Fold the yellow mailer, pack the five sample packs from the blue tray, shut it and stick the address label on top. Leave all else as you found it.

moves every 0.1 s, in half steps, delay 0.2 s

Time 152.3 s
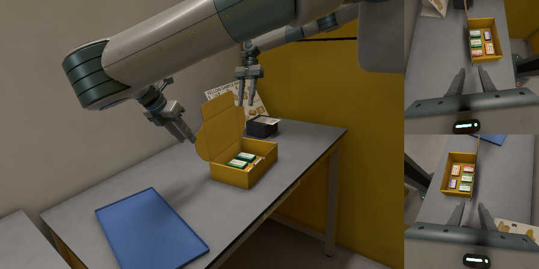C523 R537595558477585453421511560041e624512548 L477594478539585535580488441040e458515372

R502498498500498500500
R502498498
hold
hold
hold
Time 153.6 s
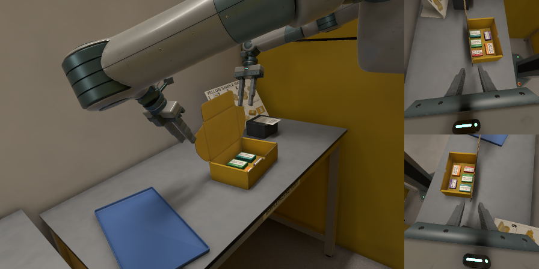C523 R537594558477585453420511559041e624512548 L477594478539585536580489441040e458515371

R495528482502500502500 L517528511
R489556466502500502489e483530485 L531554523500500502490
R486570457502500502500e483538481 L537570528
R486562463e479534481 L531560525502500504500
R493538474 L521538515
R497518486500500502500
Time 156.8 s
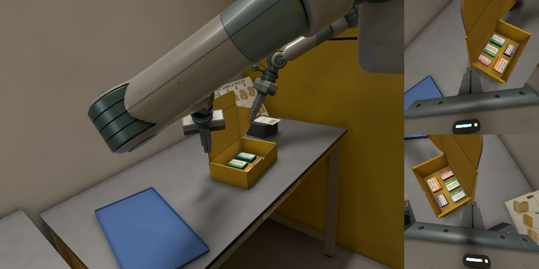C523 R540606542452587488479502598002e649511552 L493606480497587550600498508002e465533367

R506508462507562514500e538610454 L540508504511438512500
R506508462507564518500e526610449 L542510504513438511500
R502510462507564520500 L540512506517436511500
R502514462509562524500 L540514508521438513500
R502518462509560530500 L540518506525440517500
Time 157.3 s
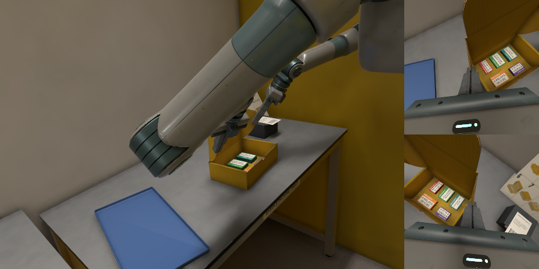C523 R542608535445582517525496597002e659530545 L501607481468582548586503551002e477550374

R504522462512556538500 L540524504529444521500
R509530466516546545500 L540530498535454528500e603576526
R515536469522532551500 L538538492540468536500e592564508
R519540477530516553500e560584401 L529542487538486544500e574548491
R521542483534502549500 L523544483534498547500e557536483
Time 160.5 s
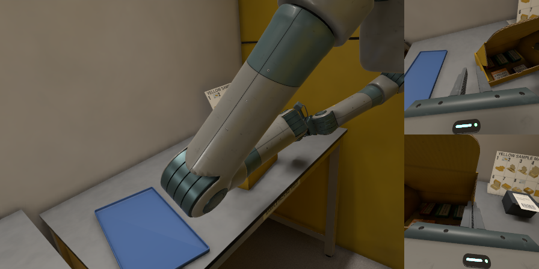C523 R546618524426535558563503578002e672568511 L510608462449564557576503564033e491564362

L475420525459554472500
L484406539457560478511
L492396550457566482500
L499394558457568482505
L513410566457570488500
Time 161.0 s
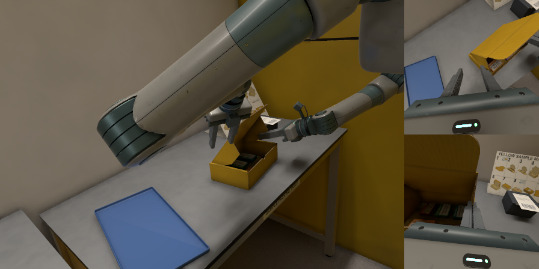C523 R546618524426535558563503578002e672568511 L504593467485588546596502529054e468538365

L531434575460572498504
L552462584462574508500
L564484591465574514503
L570496593467572515500e555464694
L574502593469570515500e570464687
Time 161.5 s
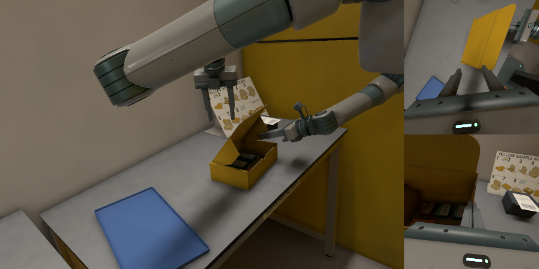C523 R546618524426535558563503578002e672568511 L509578482505598519597500477066e462520393

L578506591476554511500
L588512586486530507500
L583522560
L569530521500502502500
L550540490504500504500
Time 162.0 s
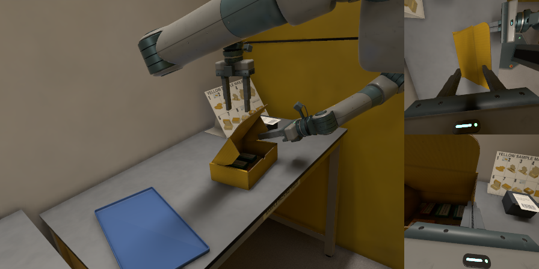C523 R546619524426535558562503578002e672568511 L526580502501600499581499441066e476514430

L537550474508500508500
L527560477513500513500
L515568485515500517500
L500566498517500523500
L486558507519500525495
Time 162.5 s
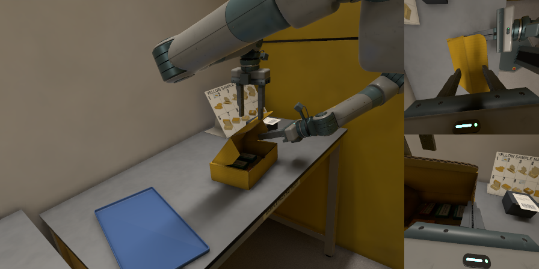C523 R546619524426534558563503578002e672568511 L535589501495600503580506441066e483520435

L479546513521500529500
L475534513523500533483
L477526513526500535500
L476520511526500535482
L478512511523500529500e515508511
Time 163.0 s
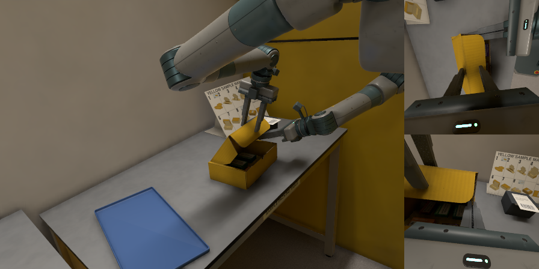C523 R546619525427535559563502577002e672568511 L533600503476595517576530443045e486526435

L480512509517500523483
L480508509511498514500
L488512503504498506500
hold
hold
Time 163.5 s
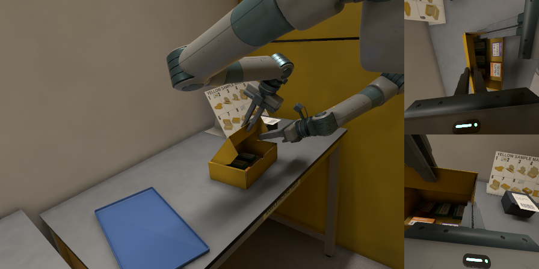C523 R546619525427535559563502577002e671569511 L530600505459586530569551448014e489527438

hold
hold
R500496496498498500515
R500498496498498500512
hold
R515500485
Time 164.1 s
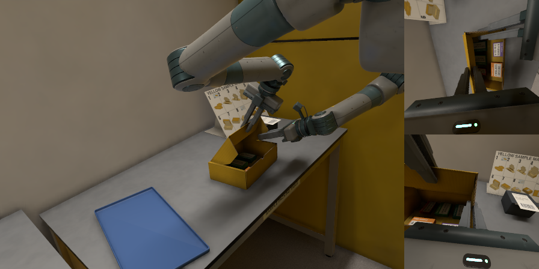C523 R546619524427536558563502577017e671569511 L529601506458586530568551448014e489527438

R542498464
R570494453e557494485
R590490460500500500503e574482491
R596484496506498496500e579462513 L504512492502502500500
R592480536511494487509e576440537 L511526485502506502500
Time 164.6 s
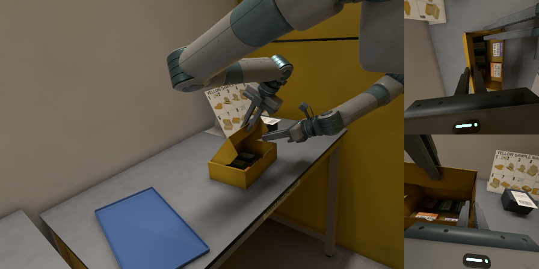C523 R552619520427536558563503578014e677568509 L529601506459586530569551448014e489528438

R583472568521486475500e567418561 L519542479502506502500
R578466579532478459506e557400576 L523552477502504502505
R568464581542470448500e545394578 L521556477500502502504
R558466580546468442500e531398573 L519554477500500502500
R541474574548466442500e517412561 L515550481502500502503
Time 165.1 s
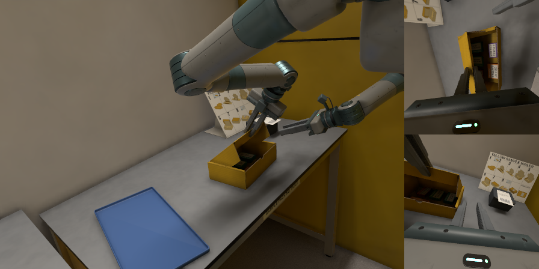C523 R571614527428540557557487581030e692555517 L532606504458585533566553447020e490531437

R527482567550466444500e500430552 L511548483500500502509
R515490563552466444500e488444545 L507540488498500500500
R507494564552466446500e480452541 L504530490496500496500
R503496564552466446500e476456539 L502520492487498483500
R501496564552464446500 L504512490472498465514
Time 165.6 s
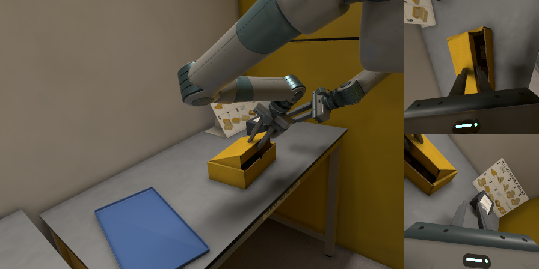C523 R580609543433549555521441578030e696537530 L536616500457584534565555448030e494538436

R501494564552464446500 L507510488462500452500
R501494564552464446500 L513508485456500444519
R502494550540472456500 L519512483458500444500
R501496528525484473500 L521512483462498450516
L519516485472500459500
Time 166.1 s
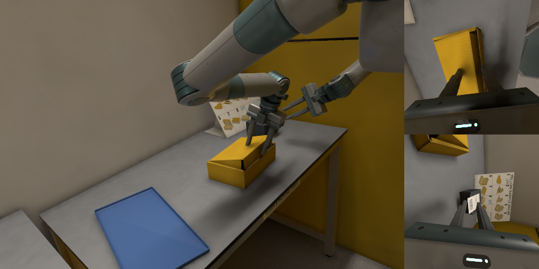C523 R580609557439554558474417549030e691528538 L537620499478596516575527440064e490536433

L512522489481500473500
L506524492489500484500
L502522494
R500498498 L502516494
L502510496500500500505
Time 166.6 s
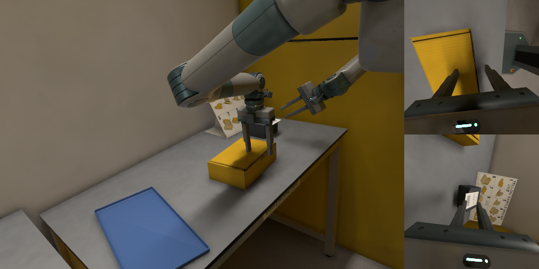C523 R581609561441554560461416538030e690526539 L540623497505600496578494438080e489536432

L500494496
L498470496498500498492
L486454491498486498500
L469450483500466500485e467476481
L451462474500446502500
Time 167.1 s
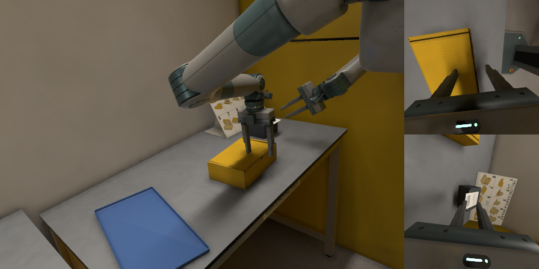C523 R581609561441554560461416538030e690527539 L541623496505600495578493438083e490537432

L439474469500432504491
L432482467498426504500
L430488465498424504492
L428488467498422504500
L428488467500422504492
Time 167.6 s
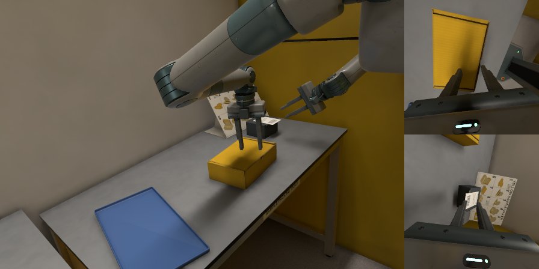C523 R581609561441554560461416538030e690527539 L531616492505600497595495471059e482534424

L428486467500422504500
L428488465500424504492
L428486465498424504500e476498449
L428488465498422504492e478496451
L428486465498422504500
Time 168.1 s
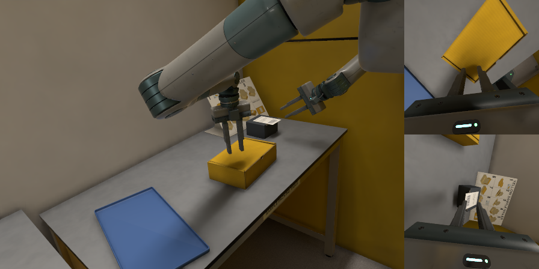C523 R581609561441554560461416538030e690527539 L516613486503600499596497528035e475535411

L428488465500422504500
L443490472500440504500
L467494481500464502500
hold
hold
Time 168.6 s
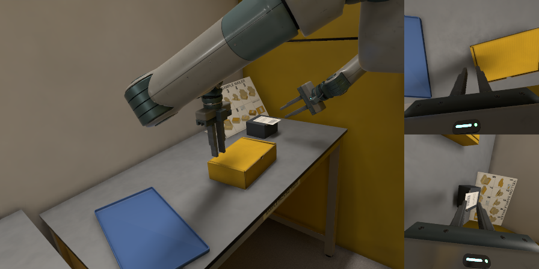C523 R581609561441554560461416538030e690526539 L501611479501600500567500574027e471535400

hold
hold
L500498498
hold
R498498496 L498498498
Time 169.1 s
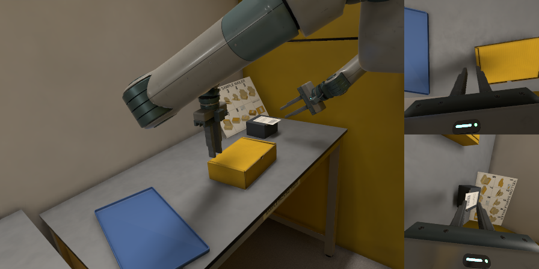C523 R581609561441554560461416538030e690526539 L499611478500600499562500578027e470535399

hold
hold
L500498496
L500498496
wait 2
R497522518506500508500
R494548538515500515500e483544485
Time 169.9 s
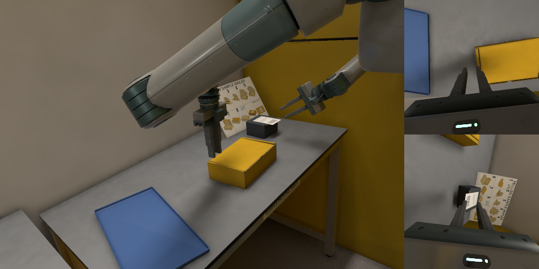C523 R580609561441554560461416538030e690527539 L499611478500600499562500578027e470535398

R492568552521500521500e475564475
R490568552521500521500
R484552549515500515500
R476530541508500510500
R468510537504500504500
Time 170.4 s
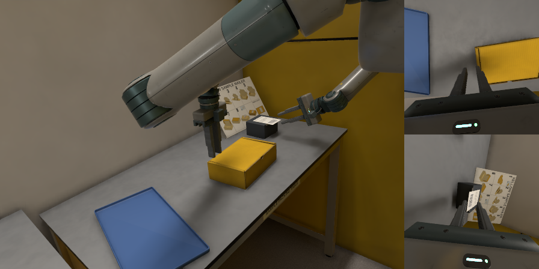C523 R579620570436541565471409529030e686535536 L499611478500600499562500578027e470535398

R467504531
R477500521
R488498511
hold
hold
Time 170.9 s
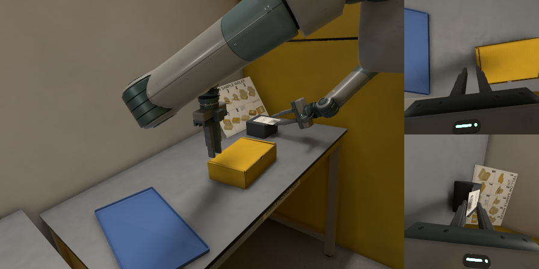C523 R573623577434537566473407526030e681540535 L499611478500600499562500578027e470535398

hold
R500498498500500500470
hold
hold
hold
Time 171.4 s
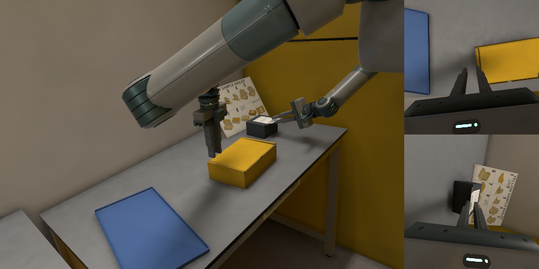C523 R573623577434537566473407526001e680540535 L499611478500600499562500578027e470535398

hold
hold
R506484492
R511468485
R519442479e529464513
R521424477e535454516
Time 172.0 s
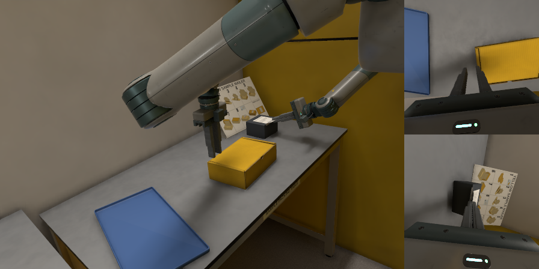C523 R573622577434537566474407526000e680540535 L499611478500600499562500578027e470535398

R517414471e535452514
R510420462e528462511
R485438437502498500500e506486506
R458462410502494500500e478514501
R437480391e454536498
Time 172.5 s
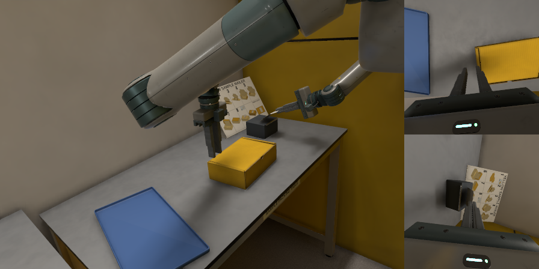C523 R576608572435538566473407527000e688531537 L499611478500600499562500578027e470535398

R429492385500492500500e440548493
R429498381e433556489
R429500381500492500500e429558483
R429500381500492502500e423560479
R429498383500492502500e421558475
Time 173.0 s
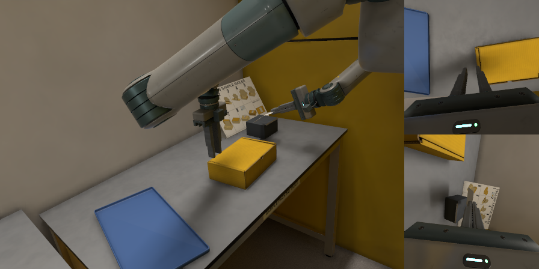C523 R565603551432538563472407525000e680538537 L499611478500600499562500578027e470535398

R429500383500494502500e417560472
R429500383500494500500e412560466
R427504383500494500500e410560460
R425508387500494500500e408560454
R425516391e405560444
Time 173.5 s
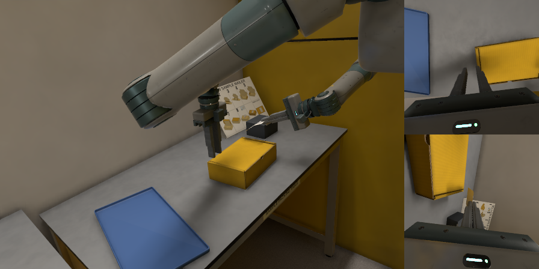C523 R549604527429537559471407524000e663550531 L499611478500600499562500578027e470535398

R430520399e409556440
R449514428
hold
hold
hold
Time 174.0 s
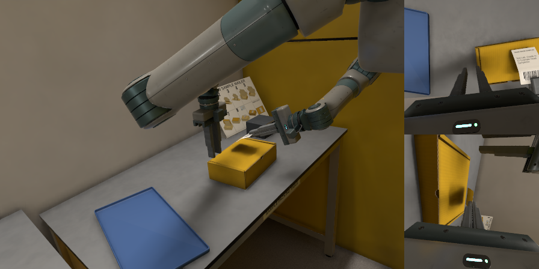C523 R534607505427537558471407523000e645563520 L498611478500600500562500578027e470535398

hold
hold
hold
R502500500
hold
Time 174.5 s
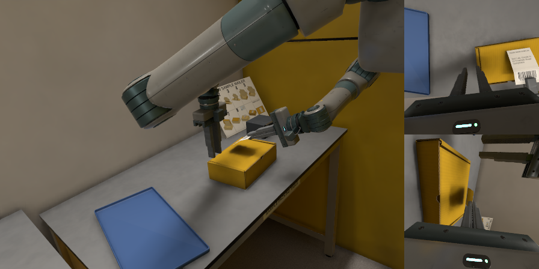C523 R533607504427537558471407523000e644563519 L499611478500600499562500578027e470535398

hold
R504518500
R504538498
R508550496
R510552494
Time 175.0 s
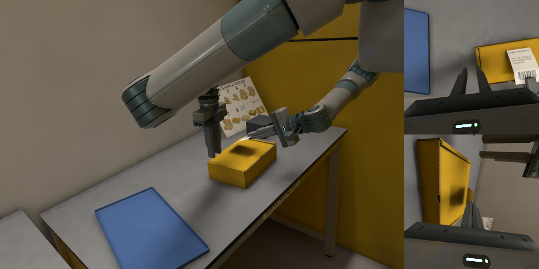C523 R533608504427537558471407523000e644563519 L499611478500600500562500578027e470535398

R512548491e499514484
R510544492e497510488
R508528494
R506516496500500500514
R504504498500500500508
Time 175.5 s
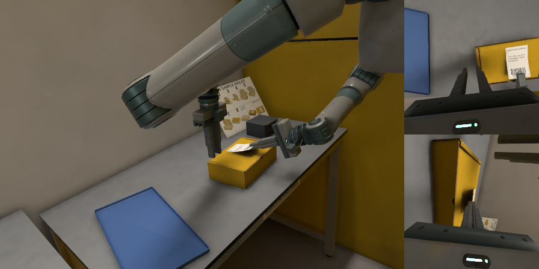C523 R534619503427537558471407523000e645567516 L499611478500600500562500578027e470535398

R502500498
hold
R504496496
R519494485
R539488474500500500503
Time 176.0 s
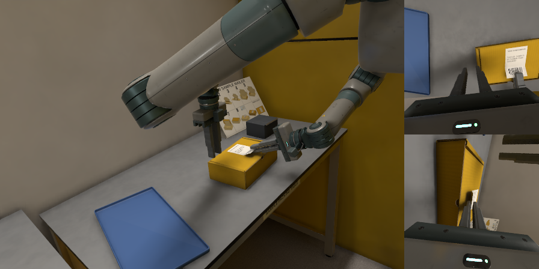C523 R535621503427537558471407523006e645567515 L499611478500600500562500578027e470535398

R561478477
R578464495500500500510e559484521
R591456526e576464541
R595454556502500500511e588448554
R592460582e595434560
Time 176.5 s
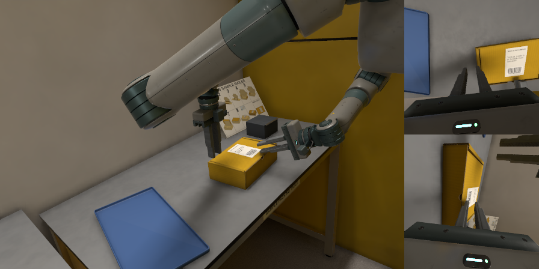C523 R543618499427538558470407523017e652567515 L499611478501600500562500578027e470535398

R586468596500500502511e595426560
R581472605500500502500e595418556
R581474607500500500511e592416548
R579472607e592412542
R574476601e583416532
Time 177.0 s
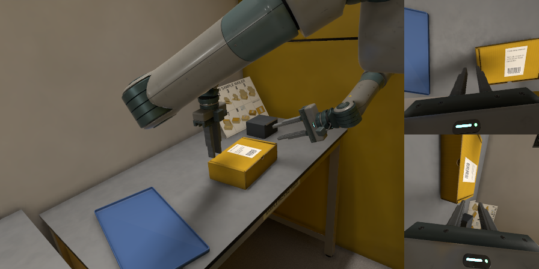C523 R562610516427538557470407523039e671554527 L499611478500600499562500578027e470535398

R553482572
hold
hold
hold
hold
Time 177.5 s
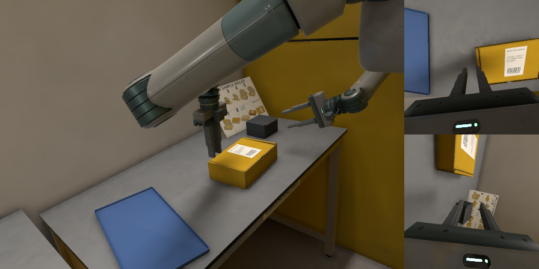C523 R576606534427538557470407523050e687539533 L499611478500600499562500578027e470535398

R500498498
hold
hold
R500498496
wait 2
R500498498 L522506535
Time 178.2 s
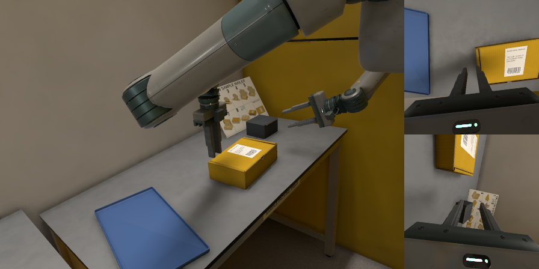C523 R576606534427538558470407523050e687538533 L499611478500600499562500578027e470535398

L543514574502500502500
L563520605
L565522613502500504500e563516615
L567522613e569510615
L565524609502500504500e575508611
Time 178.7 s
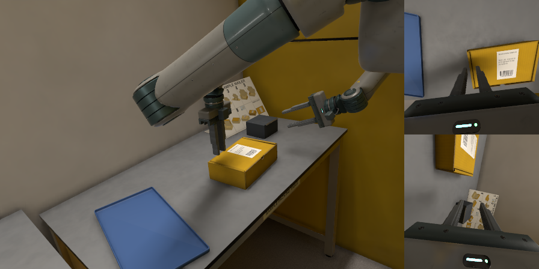C523 R575606534428538558470407523050e687539533 L504613488500600500562500578027e475537408

L560534601e580512601
L552544590504500502500e580514585
L535550559
L517548527
L502532504
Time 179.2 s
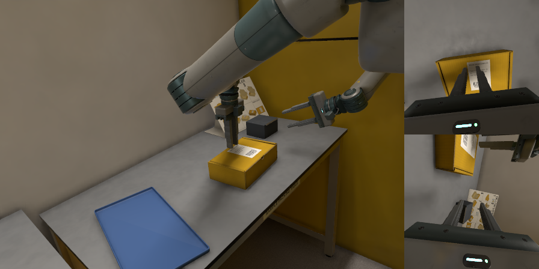C523 R576606534427538558470407523050e687539533 L517620511498600500562501578027e491540431

L498512498
L498498496
L504482492
L529482471
L554488452
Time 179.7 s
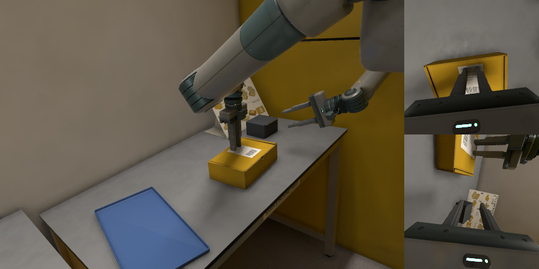C523 R576606534427538558470407523050e687539533 L520624515498600502562500578026e496541434

L552512452
L531526469
L511524487
L502512498
L502496498
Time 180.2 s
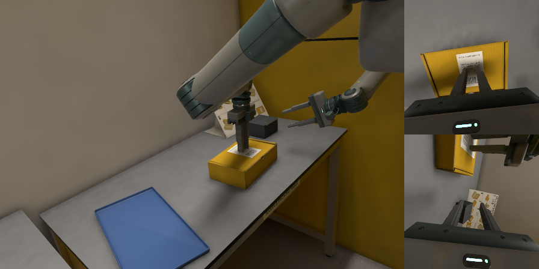C523 R576606534427538558470407523050e687539533 L527624508498600502562500578027e495545430

L506482494e492490504
L531482473e492498494
L554488452
L552512452
L531526469
